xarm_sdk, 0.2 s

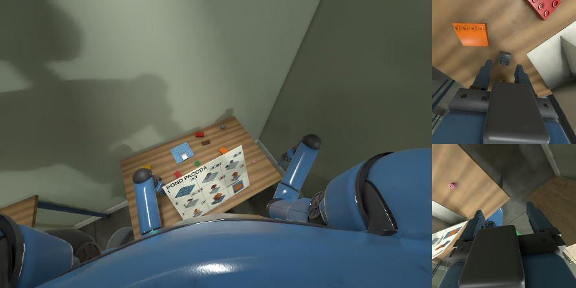R 371 -461 907, 0 0 -100, -25 -97 0, 94. L 350 271 829, 0 0 -100, -47 -88 0, 52. Base. Camera 98 -10 1658, 52 -7 -85, -14 -99 0
right.set_servo_cartesian([370.6, -460.7, 906.9, -179.9, 0.0, -14.8])
right.set_gripper_position(850)
left.set_servo_cartesian([350.4, 271.4, 828.6, -180.0, 0.1, -27.9])
left.set_gripper_position(473)
base.move(0.0, 0.0, 0.0)

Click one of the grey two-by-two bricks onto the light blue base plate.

right.set_servo_cartesian([370.7, -460.7, 906.7, -179.9, 0.0, -14.8])
left.set_servo_cartesian([350.6, 271.4, 822.4, -180.0, 0.1, -27.9])
